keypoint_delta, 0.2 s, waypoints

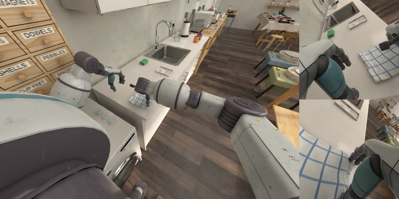R 24 604 532, 5 100 -5, 59 1 81, 105, tips 21 -5 153, 30 120 155, 5 121 154. L -221 461 540, 5 100 -3, -41 0 -91, 68, tips 21 -14 153, 30 -102 154, 6 -102 154. Head 33 49. Camera 1534, 0 75 66, 100 0 0

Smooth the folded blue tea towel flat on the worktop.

R502502502500497500494501493t501502500i500500500m500500500 L508504508496501501498501500t500500500i500500500
